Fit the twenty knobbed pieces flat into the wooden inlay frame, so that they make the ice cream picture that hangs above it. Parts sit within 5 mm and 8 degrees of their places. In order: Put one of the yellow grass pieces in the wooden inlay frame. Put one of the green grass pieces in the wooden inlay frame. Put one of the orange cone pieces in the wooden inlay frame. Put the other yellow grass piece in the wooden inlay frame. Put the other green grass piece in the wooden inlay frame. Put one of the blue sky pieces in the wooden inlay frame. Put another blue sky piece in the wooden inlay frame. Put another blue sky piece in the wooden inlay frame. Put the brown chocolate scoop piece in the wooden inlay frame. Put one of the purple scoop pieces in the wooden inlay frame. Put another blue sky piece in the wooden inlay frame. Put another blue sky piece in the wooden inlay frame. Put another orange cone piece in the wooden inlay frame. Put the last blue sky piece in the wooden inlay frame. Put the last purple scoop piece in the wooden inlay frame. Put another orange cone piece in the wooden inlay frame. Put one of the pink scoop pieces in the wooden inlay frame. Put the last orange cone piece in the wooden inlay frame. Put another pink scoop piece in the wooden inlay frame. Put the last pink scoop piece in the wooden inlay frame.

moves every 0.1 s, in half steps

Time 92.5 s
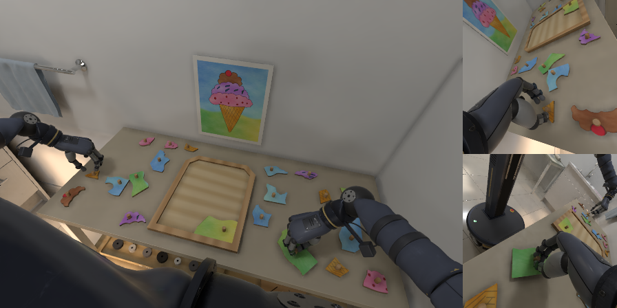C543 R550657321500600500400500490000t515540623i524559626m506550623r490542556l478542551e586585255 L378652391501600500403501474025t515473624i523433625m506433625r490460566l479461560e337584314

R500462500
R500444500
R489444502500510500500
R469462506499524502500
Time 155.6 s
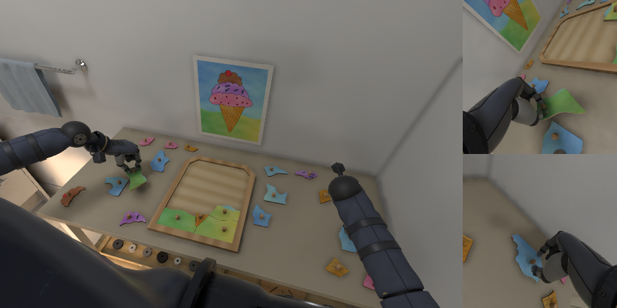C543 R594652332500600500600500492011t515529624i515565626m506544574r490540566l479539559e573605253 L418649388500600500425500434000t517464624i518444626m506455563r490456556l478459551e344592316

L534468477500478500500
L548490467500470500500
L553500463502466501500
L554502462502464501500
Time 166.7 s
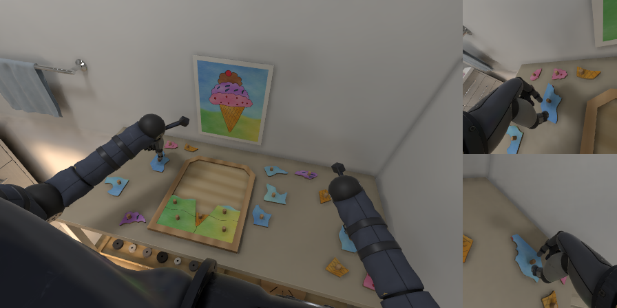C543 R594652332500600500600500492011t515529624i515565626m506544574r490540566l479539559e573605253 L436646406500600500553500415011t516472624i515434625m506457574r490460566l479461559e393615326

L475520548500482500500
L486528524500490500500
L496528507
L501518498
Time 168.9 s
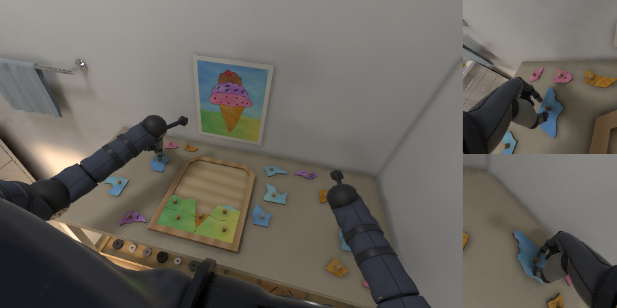C543 R595658332500600500600500492011t515529624i515565626m506544574r490540566l479539559e572606252 L433652411500600500558500418011t516472624i515434625m506457574r490460566l479461559e395614329

hold
Rt500504500i500494500
Rt500504500i501494500
Ri501494500
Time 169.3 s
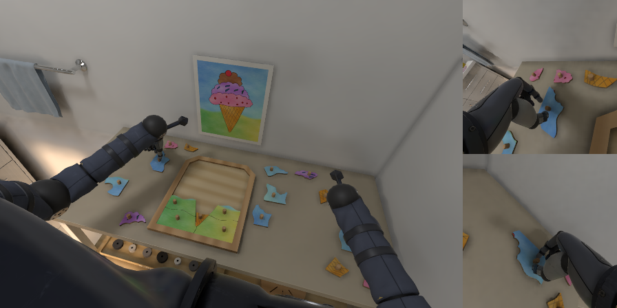C543 R595658332500600500600500492003t515533624i516559626m506544574r490540566l479539559e572606252 L433652411500600500558500418011t516472624i515434625m506457574r490460566l479461559e395614329

Rt500504500i501494500
Rt500503499i500495498
Rt501510496i502489495m500500498r500500498l500500498
Rt502517493i503483492m500500497r500500497
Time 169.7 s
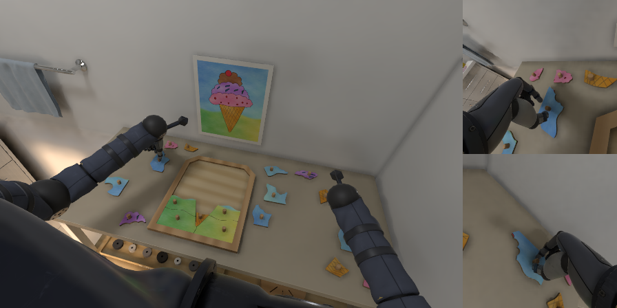C543 R595658332500600500600500492002t515533624i516556626m506544574r490540566l479539559e572606252 L433652411500600500558500418011t516472624i515434625m506457574r490460566l479461559e395614329

Rt502519493m500500497l501500497
Rt502518494i503483493m500500497r500500497
Rm500500497r500500497l501501498
Rm500500497l500500498
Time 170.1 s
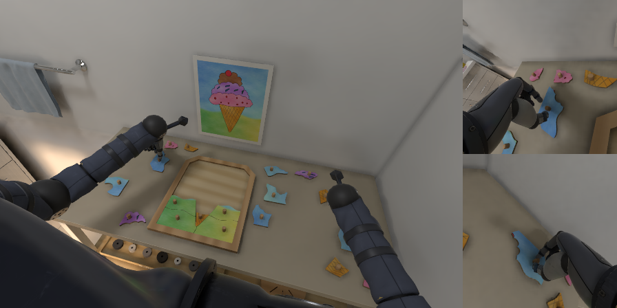C543 R595658332500600500600500492000t515535624i516556625m506544570r490540562l479540556e572606252 L433652411500600500558500418011t516472624i515434625m506457574r490460566l479461559e395614329

Rm500500497r500500497l500500498
hold
Rm500500497r500501497l500501498
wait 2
Rm500500497r500501498l500501498
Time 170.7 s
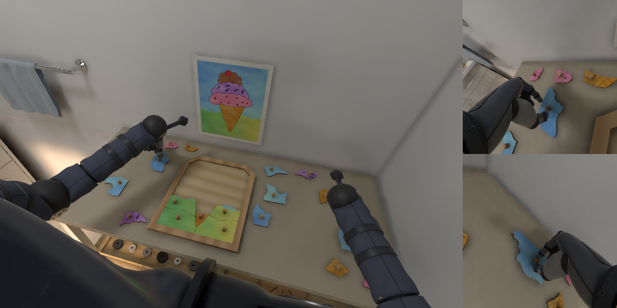C543 R595658332500600500600500492000t515535624i516556625m506544565r490541558l479541553e572606252 L433652411500600500558500418011t516472624i515434625m506457574r490460566l479461559e395614329

hold
hold
R500486500m500501499r499501499
R500468500
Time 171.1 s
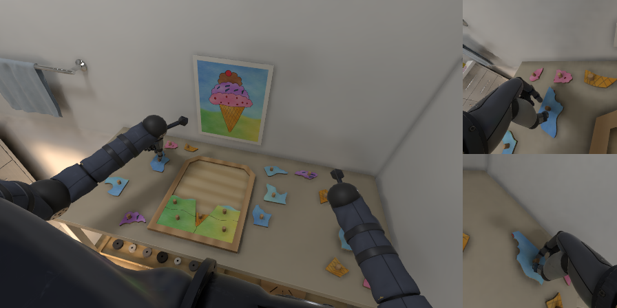C543 R595656332500600500600500492001t515535624i516556625m506545563r490542556l478541551e572606252 L433652411500600500558500418011t516472624i515434625m506457574r490460566l479461559e395614329

R498448499
R492440504500496500500
R471452522500484500500
R447470539500470500500
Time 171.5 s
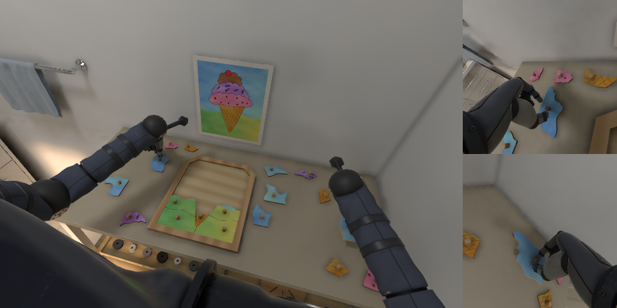C543 R590646335500600500600500500001t515535624i516556625m506545562r490542556l478541551e574604254 L433652411500600500558500418011t516472624i515434625m506457574r490460566l479461559e395614329

R436486546500464500500
R434496548500464500500e494502527
R434500548500464500500
R434500548502464501500
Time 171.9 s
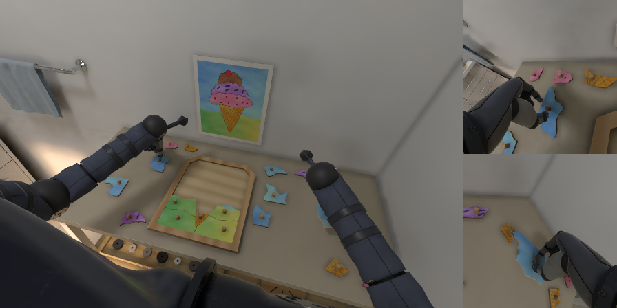C543 R576645345500600500596500528001t515535624i516556625m506545562r490542556l478541551e572605259 L433652411500600500558500418011t516472624i515434625m506457574r490460566l479461559e395614329

R434500548502464501500
R436500546500464500500
R436498546500464500500
R436498546502464501500
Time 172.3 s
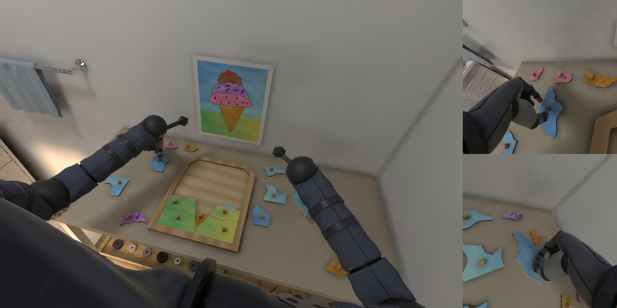C543 R562644356500600500585500553001t515535624i516556625m506545562r490542556l478541551e569607266 L433652411500600500558500418011t516472624i515434625m506457574r490460566l479461559e395614329

R436498546502464501500
R434500548502464501500e487500534
R434500548500464500500e487498534
R436500546500464500500e484500535
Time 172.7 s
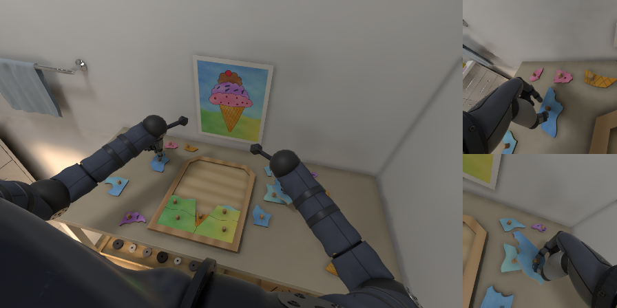C543 R547644367500600500567500574001t515535624i516556625m506545562r490542556l478541551e565607274 L433652411500600500558500418011t516472624i515434625m506457574r490460566l479461559e395614329

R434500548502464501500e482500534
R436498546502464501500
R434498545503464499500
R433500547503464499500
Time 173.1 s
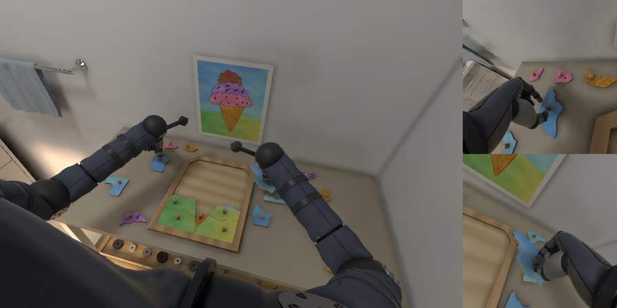C543 R533645377500600501544499590001t515535624i516556625m506545562r490542556l478541551e561607282 L433652411500600500558500418011t516472624i515434625m506457574r490460566l479461559e395614329

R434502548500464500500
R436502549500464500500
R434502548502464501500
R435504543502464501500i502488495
